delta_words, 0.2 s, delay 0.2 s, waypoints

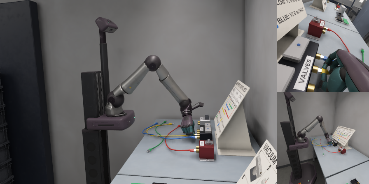R 313 486 1482, 27 95 -18, -40 -6 -92, 0, tips 14 36 105, 18 57 108, 7 45 63, -10 44 56, -22 42 51. Base. Camera 510, -1 13 99, 100 5 0

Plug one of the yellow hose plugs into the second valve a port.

R right 12 away 1 cw 1 tipright 1 close 1t506518489i505479486m500500500r500499499l500500500 B500500500
